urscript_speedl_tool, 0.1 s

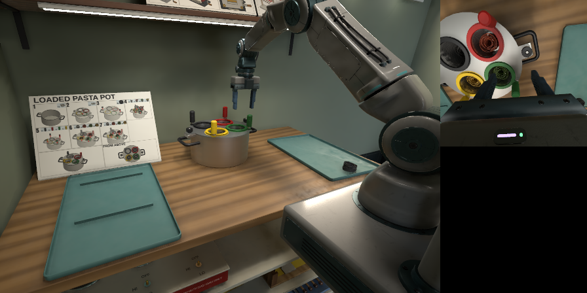R 104 210 970, -1 100 0, 93 1 37, 68. Base. Camera 1308, 1 38 93, 100 -2 0

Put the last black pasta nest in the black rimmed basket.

speedl(in_tool([-0.150, 0.178, -0.029, -0.01, 0.00, 0.33]), a=5)
rq_move(96)
set_base([0.000, 0.000, 0.00])
